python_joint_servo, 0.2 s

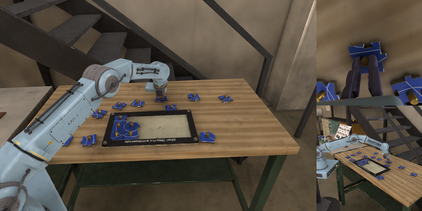R joints -15 65 -3 48 3 55 133, 797 215 27, 31 26 -92, 60 -80 -2, 13. Torso joints 521. Base. Camera 178 -485 594, 54 63 -56, 75 -66 -3
arm.servo_j([-0.259, 1.132, -0.052, 0.830, 0.047, 0.964, 2.320])
arm.gripper.move(0.013)
torso.move(0.521)
base.move(0.000, 0.000, 0.000)

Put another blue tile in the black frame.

arm.servo_j([-0.257, 1.128, -0.052, 0.827, 0.045, 0.973, 2.317])
arm.gripper.move(0.000)
